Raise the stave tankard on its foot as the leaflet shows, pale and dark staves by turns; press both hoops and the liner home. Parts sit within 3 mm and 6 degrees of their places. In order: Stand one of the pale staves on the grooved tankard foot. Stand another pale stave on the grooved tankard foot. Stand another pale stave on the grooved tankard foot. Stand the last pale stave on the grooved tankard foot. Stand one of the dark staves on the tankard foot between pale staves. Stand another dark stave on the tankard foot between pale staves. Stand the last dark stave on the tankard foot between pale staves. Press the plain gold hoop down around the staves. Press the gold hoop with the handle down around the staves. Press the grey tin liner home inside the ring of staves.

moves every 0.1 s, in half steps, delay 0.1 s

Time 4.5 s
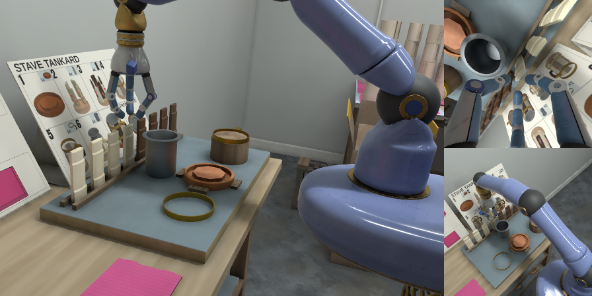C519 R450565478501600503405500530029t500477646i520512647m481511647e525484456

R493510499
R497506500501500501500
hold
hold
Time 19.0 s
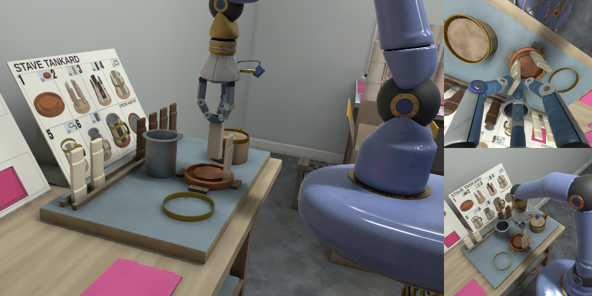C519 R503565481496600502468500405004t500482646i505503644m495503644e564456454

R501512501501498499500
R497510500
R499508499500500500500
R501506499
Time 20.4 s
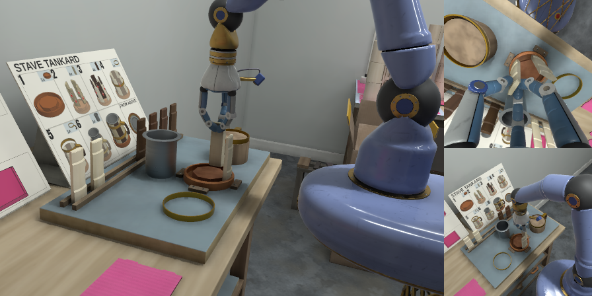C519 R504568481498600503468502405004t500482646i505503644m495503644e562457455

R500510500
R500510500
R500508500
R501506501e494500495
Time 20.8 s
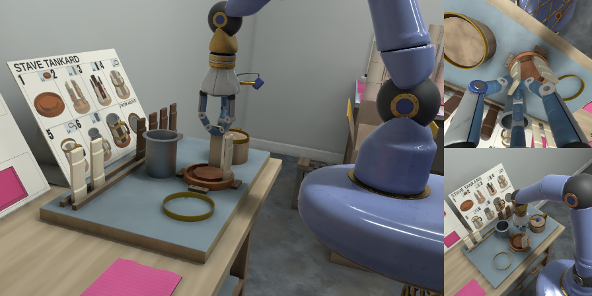C519 R504570481498600503468502405004t500482646i505503644m495503644e561458456

R501506501
hold
hold
hold
Rt500499498i499500499m501499499
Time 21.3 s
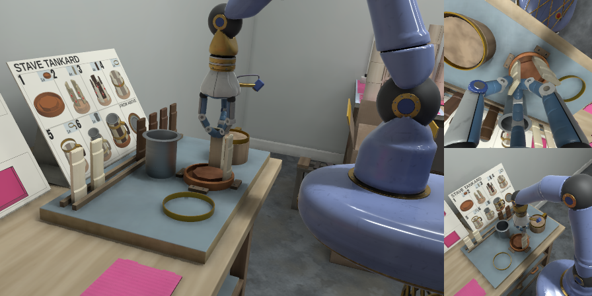C519 R504571481498600503468502405004t500482646i505503644m495503644e560458455

Rt500491499i505503502m495503502
Rt500493498
Rt500491500
Rt500498501
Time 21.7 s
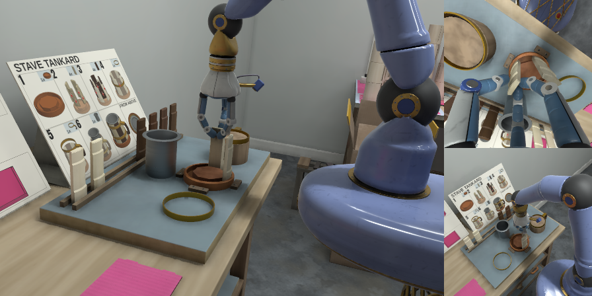C519 R504571481498600503468502405015t500474644i509505646m491505646e560458455

Rt500502502
hold
hold
hold
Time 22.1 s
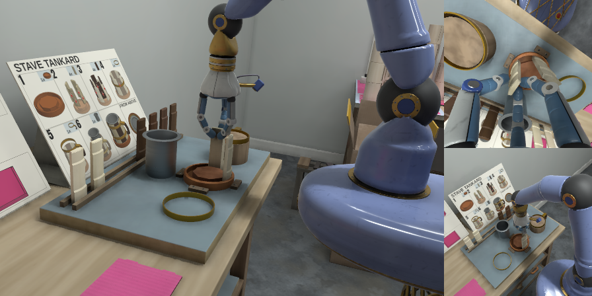C519 R504571481498600503468502405016t500475646i510505646m490506646e560458455

hold
R500498497
R498494496
R500486497
R500476500
R500454500500502500500
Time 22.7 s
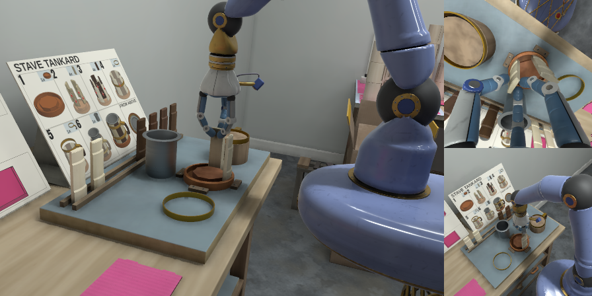C519 R504570480498600503468502405016t500475646i510505646m490506646e561458455

R493434499500504500500
R477440490500516500500
R455458478500530500500
R425478466499550501500
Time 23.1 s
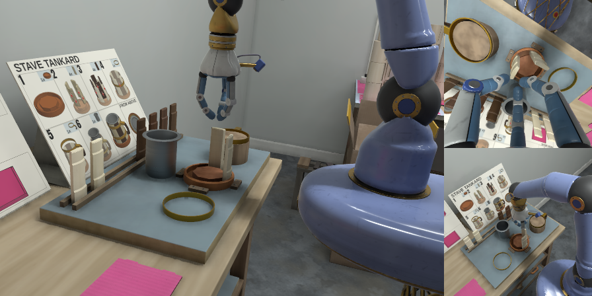C519 R502559479498600503463502407016t500475646i510505646m490506646e565456452

R404490457500568503500
R392498452500578503500
R389500446499580504500
R389498446499580504500
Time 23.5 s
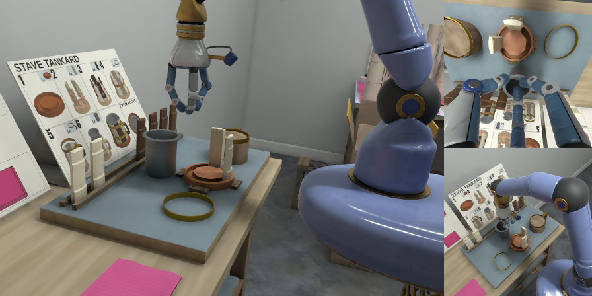C519 R483555470499600504425502433016t500475646i510505646m490506646e552461452

R388498448499582504500
R385504448499582504500
R389516449499580504500
R401536457500572503500
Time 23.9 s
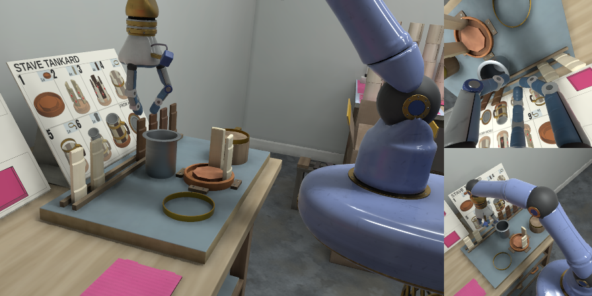C519 R459555457500600504401500487016t500475646i510505646m490506646e534473448

R417552466500560503500
R443548477499538504500
R468532484499520504500
R487516493
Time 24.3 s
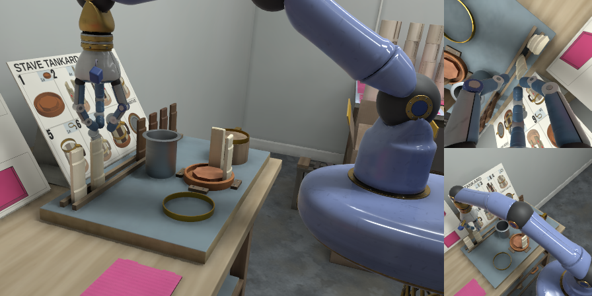C519 R440564448501600504405500530016t500475646i510505646m490506646e519490443

R494508497
hold
hold
hold
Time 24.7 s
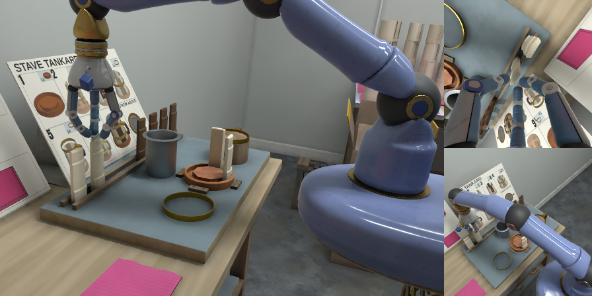C519 R438566447500600504406499533016t500475646i510505646m490506646e517492443

hold
hold
R500498503
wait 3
R499520501
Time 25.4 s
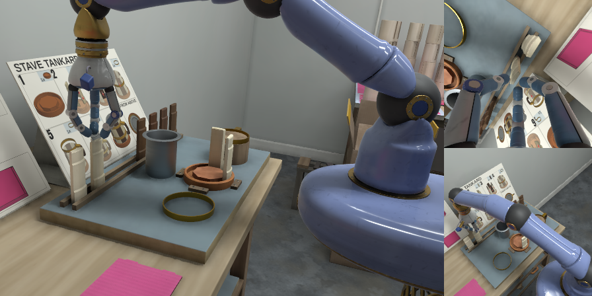C519 R438566448500600504406499533016t500475646i510505646m490506646e518492443

R496536502
R496536502501502499500
R499522501
R500510500500500500500
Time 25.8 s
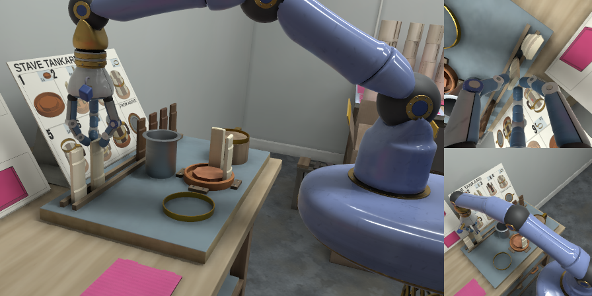C519 R437572448501600504406499533016t500475646i510505646m490506646e516494443

R500504500
hold
hold
Rt500502500
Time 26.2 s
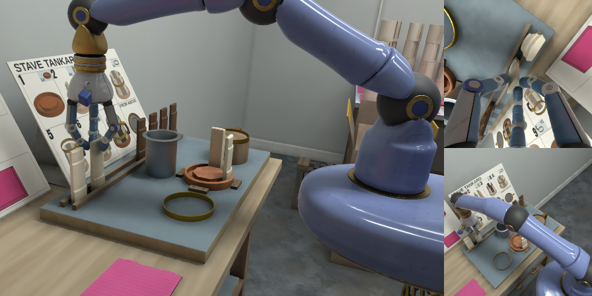C519 R437573448501600504406499533016t500475646i510505646m490506646e516495443

Rt500508500
Rt500511500
R500498500t500511500
R499488499t500502498i493496497m507496497
R500476500t500507494i484489490m516489490
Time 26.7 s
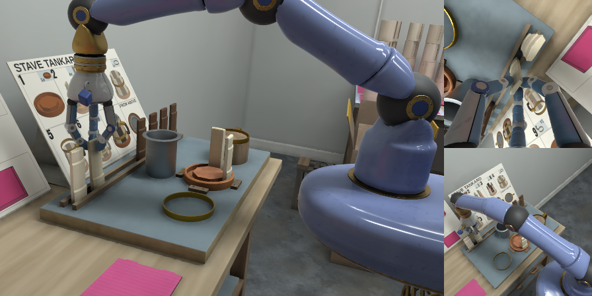C519 R437573448501600504406499533011t500483647i510507646m490507647e516495443

R507454501500504500500t500514490i477485483m523485483
R517440505500512500500t500516491i480488485
R540448510500530500500t500517491i480489485
R567468516500550500500
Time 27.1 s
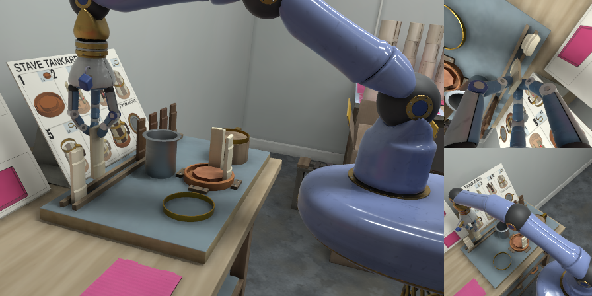C519 R439565448501600504407499537004t500482645i505503644m495503644e518491443

R597484522500570500500
R617494527499584499500
R621498528499590499500
R618500525499592499500
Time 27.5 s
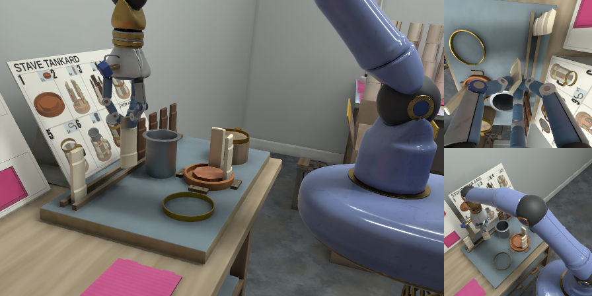C519 R456561452501600503435499576004t500482645i505503644m495503644e533473441

R620500527499592499500
R620500527498588496500
R606504524498580496500
R584510521500566497500
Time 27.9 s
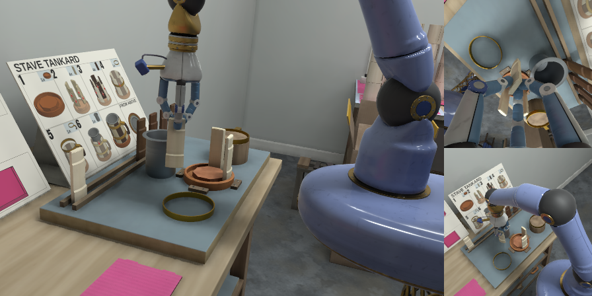C519 R480561459502600500496500600004t500482645i505503644m495503644e552460440

R556518514500544497500
R530524506500522497500
R510522501500508497500
R501516499
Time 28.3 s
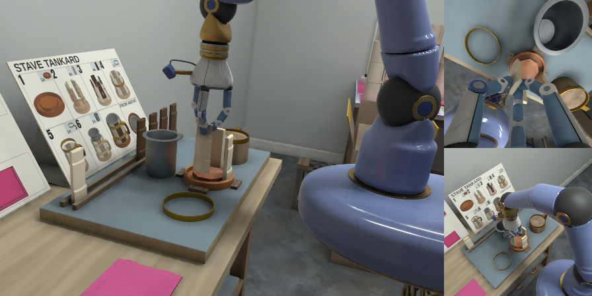C519 R493565462503600498531501595004t500482645i505503644m495503644e560457440

R500508500
R499504501
R499502501
hold
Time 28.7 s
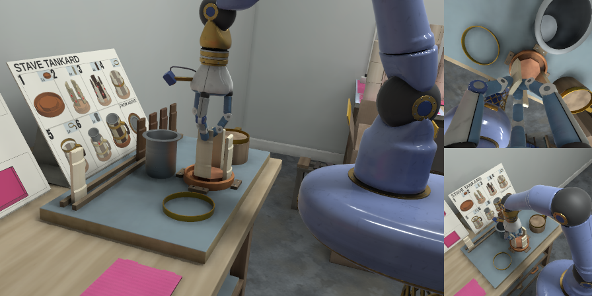C519 R493567462504600498532501595004t500482645i505503644m495503644e558457440

hold
hold
R503502500501500501500
R504504498502498504500
R504508498
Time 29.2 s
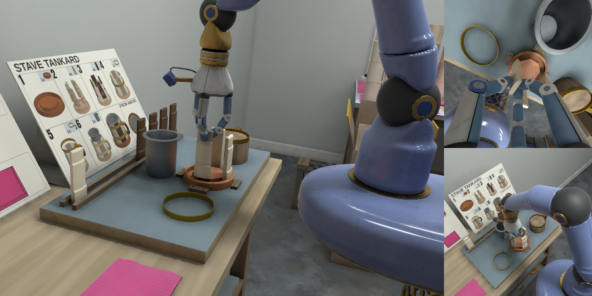C519 R493568462503600499531500595004t500482645i505503644m495503644e558457440

R500510500
R500510500
R500510500
R501510501
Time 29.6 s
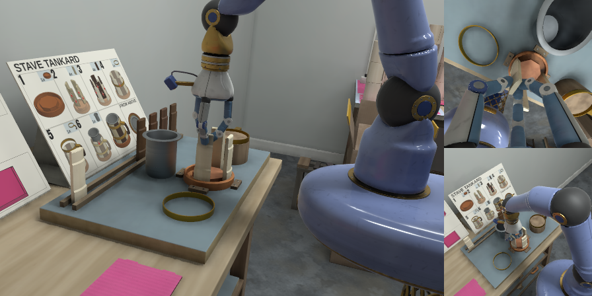C519 R494570462502600499531500595004t500482645i505503644m495503644e558457440

R501512501
R501510501
R503506500
hold
